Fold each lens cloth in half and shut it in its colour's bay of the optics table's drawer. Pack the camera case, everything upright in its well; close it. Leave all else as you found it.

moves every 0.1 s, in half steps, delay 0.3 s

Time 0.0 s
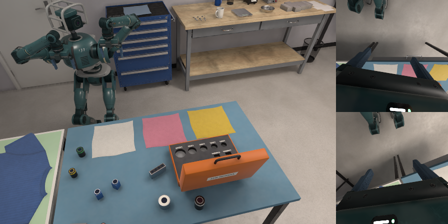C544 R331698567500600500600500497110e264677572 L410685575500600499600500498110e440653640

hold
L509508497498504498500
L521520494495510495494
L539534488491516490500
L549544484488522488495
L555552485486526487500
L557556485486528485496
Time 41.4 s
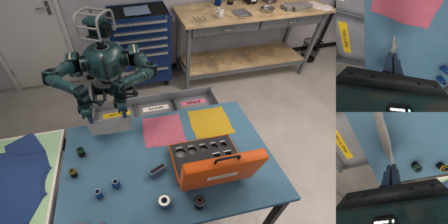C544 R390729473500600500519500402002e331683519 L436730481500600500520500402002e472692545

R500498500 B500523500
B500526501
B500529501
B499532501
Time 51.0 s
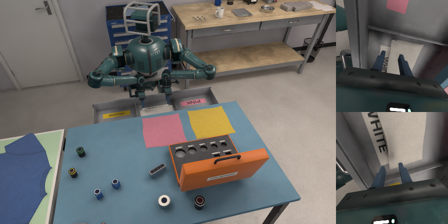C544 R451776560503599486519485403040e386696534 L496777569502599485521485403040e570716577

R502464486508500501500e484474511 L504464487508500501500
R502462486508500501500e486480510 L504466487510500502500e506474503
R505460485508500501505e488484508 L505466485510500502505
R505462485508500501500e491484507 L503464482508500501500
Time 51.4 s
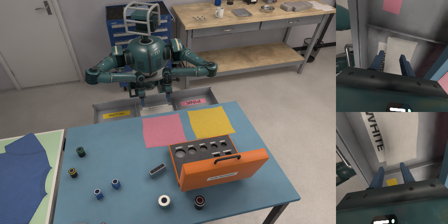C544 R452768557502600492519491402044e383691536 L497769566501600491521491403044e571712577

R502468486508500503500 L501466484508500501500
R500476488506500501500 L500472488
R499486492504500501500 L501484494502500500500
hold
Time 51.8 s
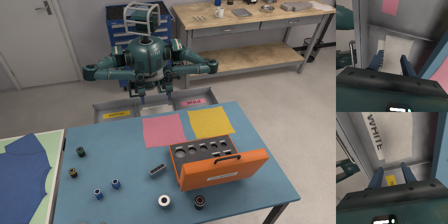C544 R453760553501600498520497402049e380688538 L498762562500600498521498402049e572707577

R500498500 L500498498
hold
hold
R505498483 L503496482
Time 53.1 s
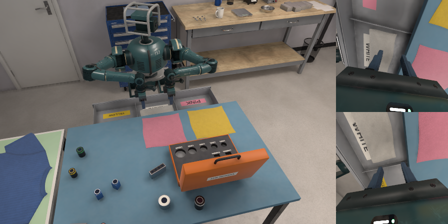C544 R456753530500600500519500402049e382688537 L501754539499600500520500402049e567705574

R515494423 L520498418
R517500426 L520504418
R517506424 L518508420
R517510422 L517510422
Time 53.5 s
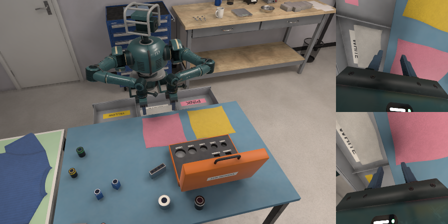C544 R460751513500600501518501402049e388690535 L505752521499600500519501402049e562703569

R517514422 L515514421
R515520423 L515518423
R511536437 L511532437e453508478
R508548453 L507544457e464510484
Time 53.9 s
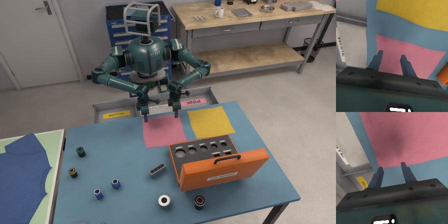C544 R463752497500600501518501402049e398693532 L509754504499600501519501402049e553704564

R505542470 L504540474e479516490
R503528484 L502528488
R501512494 L499514496
hold
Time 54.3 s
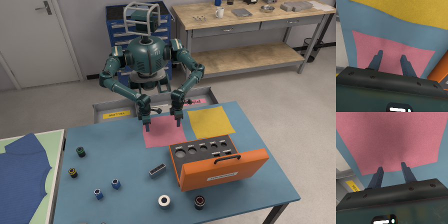C544 R465760485500600501518501402049e407700531 L511761493499600501519501402049e545707560

R500500500
hold
hold
R500502500 L500502500
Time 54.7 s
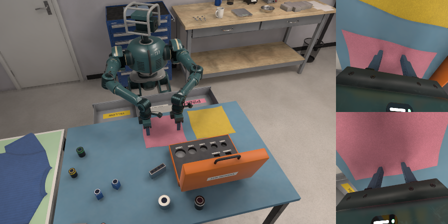C544 R466763484500600500518500402049e407700531 L511763491499600500519500402049e544708560

R502502500 L500504500
R502506500 L500508498
R504506499 L502510498
R502508498 L500512500
R502508500 L500510500
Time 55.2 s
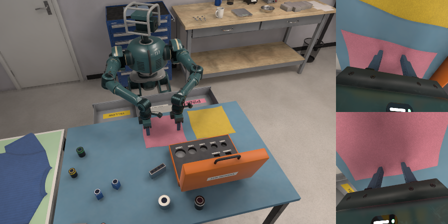C544 R466763484500600500518500402049e408701531 L511764491499600500519500402049e544709560

R500508502 L500508500
R502506502 L500508500
R502506502500500500500
hold
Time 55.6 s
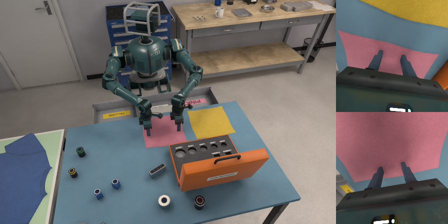C544 R466764483500600500518500402049e408701531 L511766491500600500519500402049e544709560

hold
R502506502500500500490 L500508500500500500490
R502506502500500500490 L500508500500500500490
R500506498
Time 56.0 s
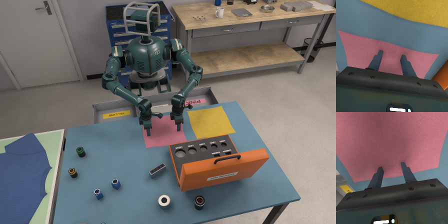C544 R466764483500600499518500402049e408701531 L511766491500600500519500402049e544709560

hold
hold
R500506498500500500492 L500508498500500500490
L500508498500500500490
hold
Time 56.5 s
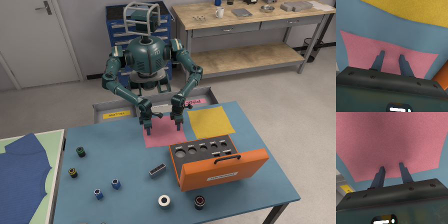C544 R466764484500600500518500402039e408701531 L511766491500600500519500402040e544709560

hold
R500506498500500500490 L500508500500500500492
R500506498500500500490
hold
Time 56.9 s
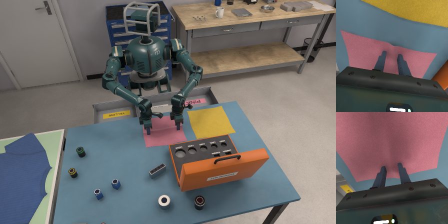C544 R466764484500600500518500402032e408701531 L511766491500600499519500402031e544709560

hold
R498506498500500500492 L502508498500500502490
L502508498500500502490
hold
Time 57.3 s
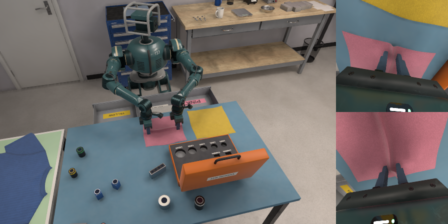C544 R467764484500600500518500402023e408701531 L511766491500600499519499402024e544709560

hold
R500506498500500500492 L500508500500500500494
R500506498500500500492
hold
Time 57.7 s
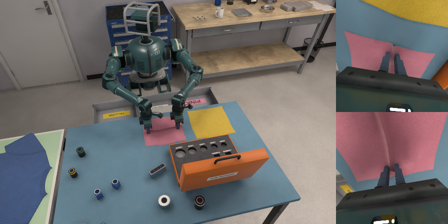C544 R466764484500600500518500402016e408701531 L511766491499600499519499402015e545710560

R498506500500500500503
R498506500500500500495 L500508498502500500495
hold
hold
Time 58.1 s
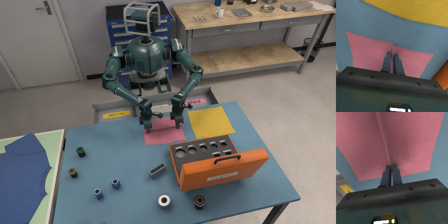C544 R466764484500600499518499402008e408701531 L511766491499600499519499402008e545710560

hold
hold
L502508500500500500490
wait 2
R498498500 L500500500
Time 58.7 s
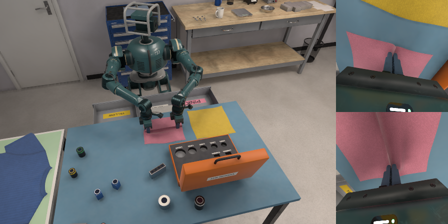C544 R466764484500600499518499402002e408701531 L511766491499600499519500402002e544710560

R498488500 L500490500
R498476498 L500478500
R500464498 L500466500
R500462498 L500462500
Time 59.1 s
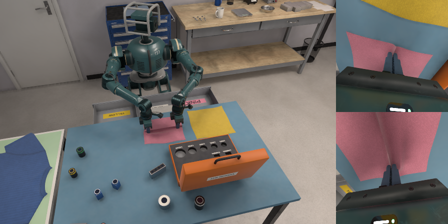C544 R466764484500600499518499402002e408701531 L511765491499600499519500402002e544709560

R500464498 L500462500
R500464500 L500464500
R502462502 L502464500
R500464502 L502464500
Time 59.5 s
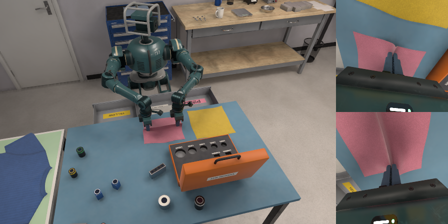C544 R466757483500600499518500402002e408697532 L511758491499600499519500402002e544706560

R498464502 L502466500
R498464500 L500466500e498476502
R498464500 L500464502
R497466504 L501466504
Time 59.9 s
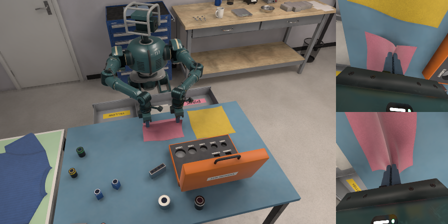C544 R467749484500600499518500402002e408693532 L511751491499600500519500402002e544702560

R497466506 L501468506
R497466508 L500466510
R494466509 L502464513500498498500
R494468511 L502462514
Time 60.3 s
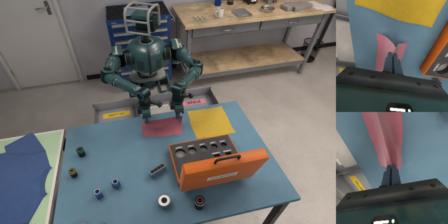C544 R466741484500600499518499402002e408690533 L511743492499600499519500402002e544698560

R494470511500498500500 L500464514
R496470513 L500466514500498500500
R498472514 L500472512
R498478510 L500480510
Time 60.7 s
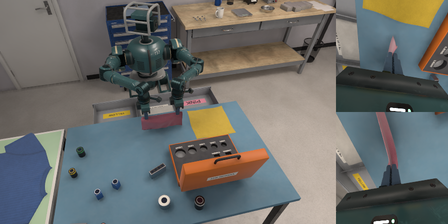C544 R466734486500600499519499402002e406686534 L511735495499600499519500402002e545694561

R497486504 L499486506
hold
hold
hold
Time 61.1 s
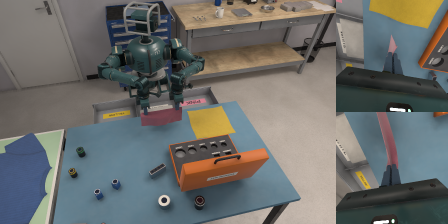C544 R466728489500600499519499402002e405684534 L510730497499600499520499402002e546692562

hold
B500502500
B500506500
B500510500
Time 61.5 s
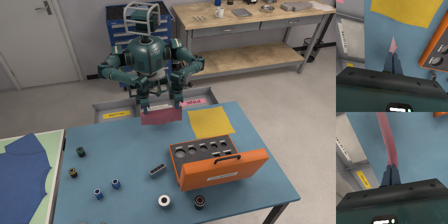C544 R465728489500600500519499402002e405684534 L510729497499600499520500402002e546692562

B500514501
R500500500 B500517501
B500521500
B500525500
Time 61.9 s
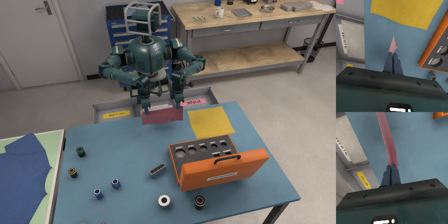C544 R468728489500600500519499402002e409684535 L513729498499600499520500402002e549692563

B500528501
B500530501
B500533501
B500535501
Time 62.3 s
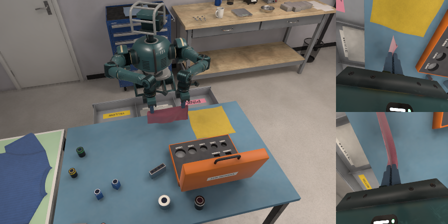C544 R478728491500600500519499402002e419684537 L523729500499600499520500402002e560692565

B500537501
B500538501
B500539501
B500539501
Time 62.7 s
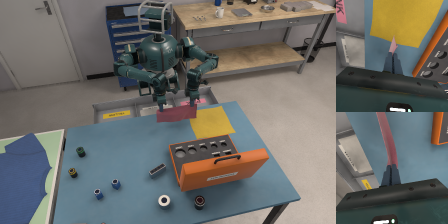C544 R492728494500600499520499402002e434684540 L537730503499600499521500402002e574692569

B500538501
B500538501
B500537501
B500536501
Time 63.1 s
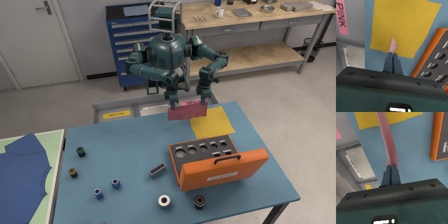C544 R509728498500600499520499402002e451684544 L554730507499600499521500402002e591692573

B500533501
B500531501
B500529501
B500526501
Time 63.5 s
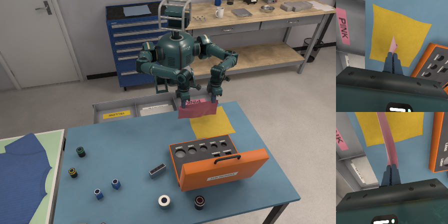C544 R525728502500600499520499402002e466684547 L570730510499600499521500402002e606692576

B500522501
B500518500
B500515500
B500511500
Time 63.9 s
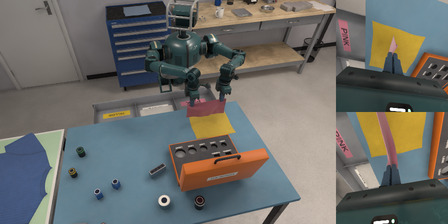C544 R537728504500600499521499402002e477684549 L582730513499600499522500402002e617692579

B500507501
hold
hold
hold
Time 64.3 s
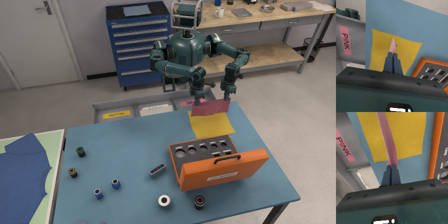C544 R543728506500600499521499402002e482684550 L587730514499600499522500402002e622692580

R500500500 L500500500
R500500502 L500500502
R496500511 L496500510
R492500523 L494500521
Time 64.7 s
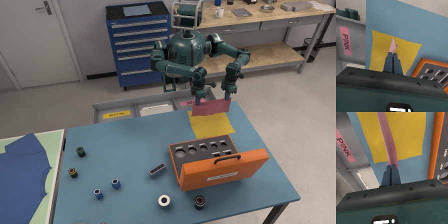C544 R543728506500600500521499402002e482684550 L588730515499600499522500402002e622692580

R488500532 L490500533
R485498540 L489500541
R482498546 L486500544
R482500548 L484500546
